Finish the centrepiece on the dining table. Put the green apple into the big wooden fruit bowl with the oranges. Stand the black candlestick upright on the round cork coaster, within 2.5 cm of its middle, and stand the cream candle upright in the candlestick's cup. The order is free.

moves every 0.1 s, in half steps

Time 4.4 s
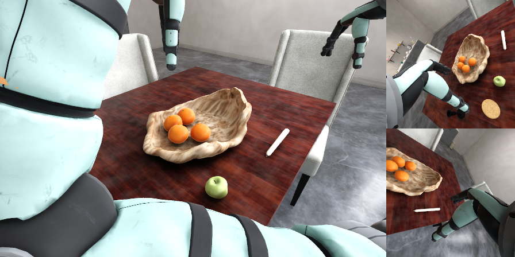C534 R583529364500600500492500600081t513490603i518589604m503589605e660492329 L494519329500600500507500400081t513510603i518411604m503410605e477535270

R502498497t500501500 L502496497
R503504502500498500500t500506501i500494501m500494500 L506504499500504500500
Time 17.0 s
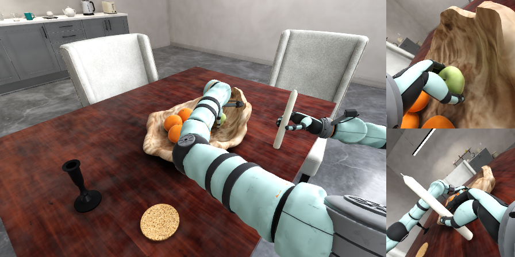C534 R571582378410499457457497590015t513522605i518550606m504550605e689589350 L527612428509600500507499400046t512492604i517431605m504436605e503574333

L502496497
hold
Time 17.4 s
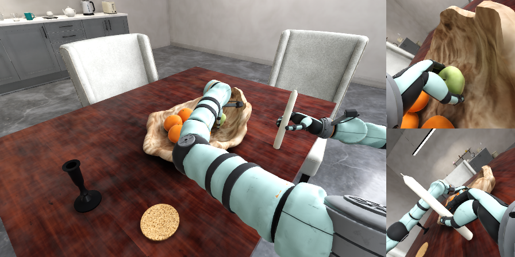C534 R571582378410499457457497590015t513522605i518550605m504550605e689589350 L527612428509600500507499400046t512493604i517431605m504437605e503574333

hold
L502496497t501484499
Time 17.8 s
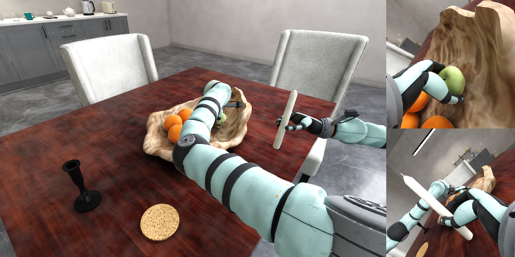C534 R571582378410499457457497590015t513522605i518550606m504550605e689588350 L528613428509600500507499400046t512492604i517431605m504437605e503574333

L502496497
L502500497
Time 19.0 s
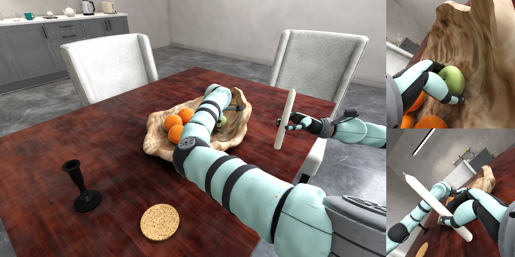C534 R571582378410499457457497590015t514522605i518550606m504550605e689588350 L528616427509600500507499400047t513493604i517431605m504437605e503575333

hold
hold
Lt500491500i500506500m500504499
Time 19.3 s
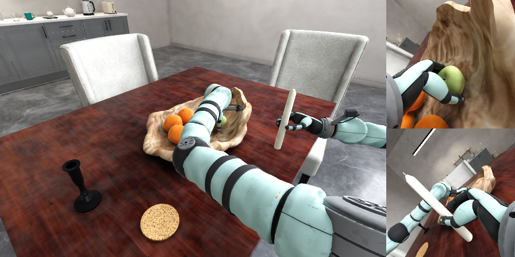C534 R571582378410499457457497590015t514522605i518550606m504550605e689588351 L528616427509600500507499400047t513493604i517431605m504437605e503575333

Lt500499500i500501500m500501500
L501494496t500501500i500499500m500499500
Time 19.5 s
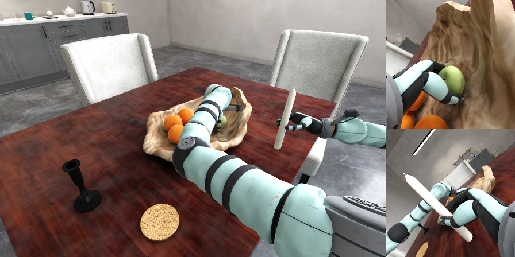C534 R571582378410499457457497590015t514522605i518550606m504550605e689588351 L528616427509600500507499400048t513493604i517430605m504436605e503575333

L501492496t500502500i500499500m500498500
L502490497t500502500i500498500m500498500
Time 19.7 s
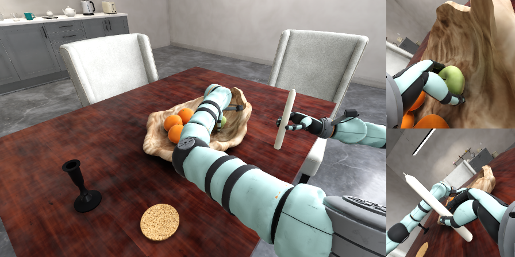C534 R571582378410499457457497590015t514522605i518550606m504550605e689588351 L528616427509600500507499400051t513495604i518429605m504435606e503575333

L501488498t500502500i500498500m500498500
L501480498t500507500i500492500m500488500
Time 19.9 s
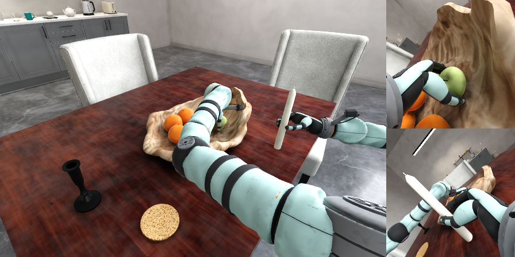C534 R571582378410499457457497590015t514522605i518550606m504550605e689588351 L528615427509600500507499400053t513497604i518428605m504433606e503575333

L501466498t500513500i500488500m500481499
L501450496t500513499i500491500m500483499
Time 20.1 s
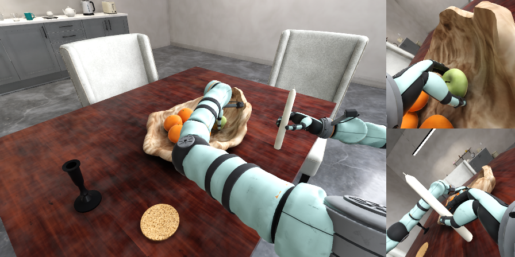C534 R571582378410499457457497590015t514522605i518550606m504550605e689588350 L528612427509600500507500400069t513503604i518420606m504423606e502573333

L502442494t500504500m500493499
L501450496t500497501
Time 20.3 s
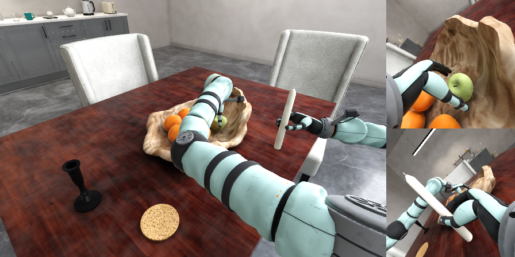C534 R571582378410499457457497590015t514522605i518550606m504550605e689588350 L528605427509600500507500400081t513510603i518416605m504415605e502571333

L501466496t500495501m500502500
L502480497
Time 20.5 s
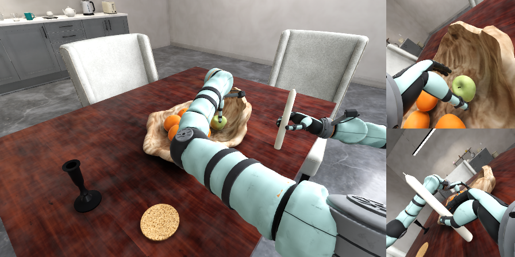C534 R571582378410499457457497590015t514522605i518550606m504550605e689588350 L528602427509600500507500400077t513506604i518416605m504416605e502569333

hold
L501496498
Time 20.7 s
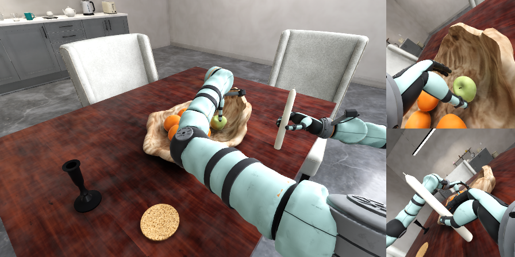C534 R571582378410499457457497590015t514522605i518550606m504550605e689588350 L528601427509600500507499400075t513505605i518416605m504417605e502569334

hold
L502494497
R500482493e494506491 L503482500e512492504
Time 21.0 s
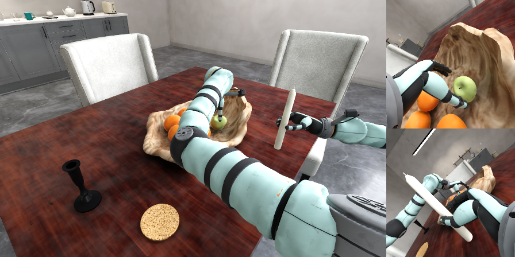C534 R571582378410499457457497590015t514522605i518550606m504550605e689588350 L528601427509600500507499400075t513505605i518416605m504417605e502569334

R500464493t500510498i499494498e488502479 L501464498503500500500e519478502
R502450491503500500500e482496467 L504446495e524464498
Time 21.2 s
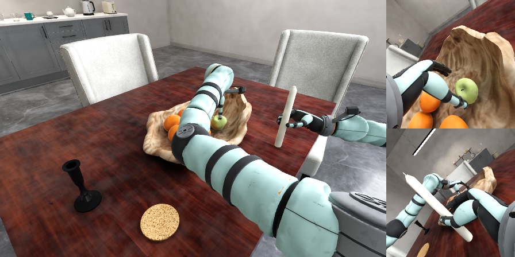C534 R571578378410499457457497590015t514522605i518550606m504550605e689587349 L528598427509600501507500400075t513505605i518416605m504417605e503566333

R501442488e481486466 L502440494e528458499
R500442493e480480470 L502444494e530458500
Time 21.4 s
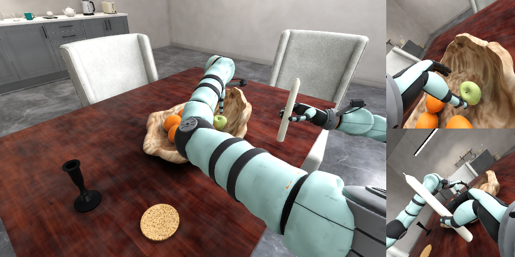C534 R571572377410500456456496590015t514522605i518550605m504550605e687584346 L528590427509600501507501400075t513505605i518416605m504417605e505561333

R500454497e479482472 L501456498e530460500
R501462498e479482472 L502464501e528460499
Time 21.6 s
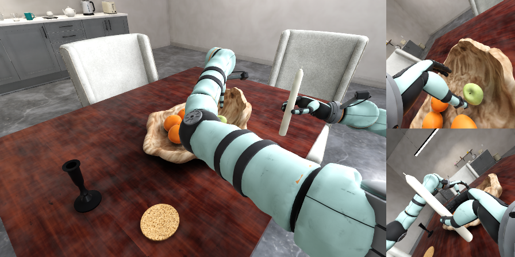C534 R571567377410500456456496590015t514522605i517550605m504550605e686582343 L528585427509600501507501400075t513505604i518416605m504417605e508556332

R501460498e480478473 L501462498e528460499
R500460497e481474476 L501460496e530460497
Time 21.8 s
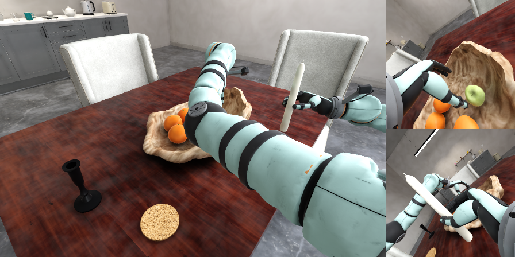C534 R571563377410499456456496590015t514522605i517550605m504550605e684579340 L528582427509600501507500400075t513505604i518416605m504417605e510552332

R501460496e480472477 L502462497e533460500
R501462498499502502500e481472478 L501464498e534460501
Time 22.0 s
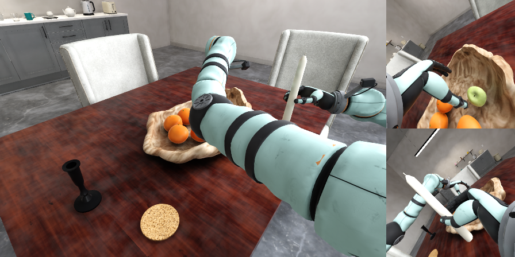C534 R571558377410499456456496590015t514522605i517550605m504550605e682575337 L528578427509600501507500400075t513505604i518416605m504417605e513547331

R502472501e480474477 L501472498e537462500
R502484501498500499500e480484477 L501488498499500502500e534474501
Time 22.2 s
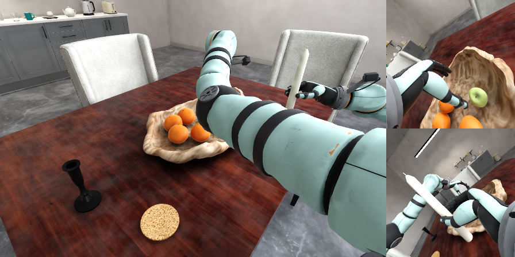C534 R571555377410499457457496590015t514522605i517550605m504550605e680572335 L528574427509600501507500400075t513505604i518416605m504417605e516543331

R501496498e487498488 L502500497e523492502
Re494504498
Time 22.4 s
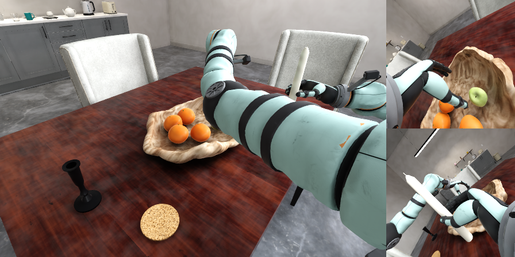C534 R571555377410499457457497590015t514522605i517550605m504550605e679572333 L528575427509600500507499400075t513505604i518416605m504417605e519542331

hold
hold
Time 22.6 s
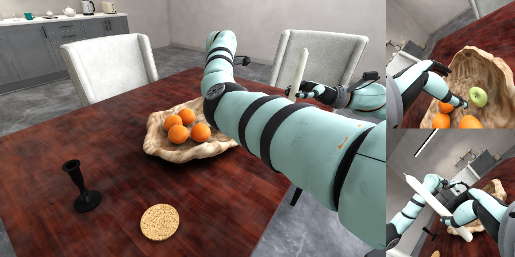C534 R571556378410499457457497590015t514522605i517550605m504550605e679572333 L528575427509600500507499400075t513505604i518416605m504417605e519543331

hold
L490492480505496496500t500495500i500505500m500506500
